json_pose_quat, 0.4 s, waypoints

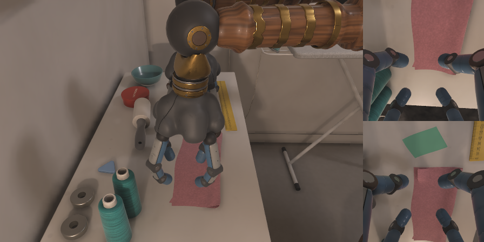R 911 -98 89, 4 0 -100, -70 71 -3, 72, tips 0 -46 179, 45 0 179, 0 46 179, -45 0 179. L 920 96 91, 7 0 -100, -71 -70 -5, 72, tips 0 46 179, 46 0 178, 0 -46 179, -45 0 179. Camera 888 519 504, 7 -81 -58, -100 -6 -3
{"right": {"position": [0.911, -0.098, 0.089], "rotation": [0.016, -0.378, 0.925, -0.008], "gripper": 0.072, "thumb": [0.000, -0.046, 0.179], "index": [0.045, 0.000, 0.179], "middle": [0.000, 0.046, 0.179], "ring": [-0.045, 0.000, 0.179]}, "left": {"position": [0.920, 0.096, 0.091], "rotation": [0.013, -0.922, 0.386, -0.034], "gripper": 0.072, "thumb": [0.000, 0.046, 0.179], "index": [0.046, 0.000, 0.178], "middle": [0.000, -0.046, 0.179], "ring": [-0.045, 0.000, 0.179]}}

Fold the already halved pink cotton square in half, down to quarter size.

{"right": {"position": [0.897, -0.137, 0.101], "gripper": 0.090, "thumb": [0.000, -0.055, 0.179], "index": [0.054, 0.000, 0.179], "middle": [0.000, 0.054, 0.179], "ring": [-0.054, 0.000, 0.179]}, "left": {"position": [0.918, 0.095, 0.090], "rotation": [0.010, -0.944, 0.329, -0.027], "gripper": 0.098, "thumb": [0.000, 0.061, 0.179], "index": [0.061, 0.000, 0.178], "middle": [0.000, -0.061, 0.179], "ring": [-0.061, 0.000, 0.179]}}
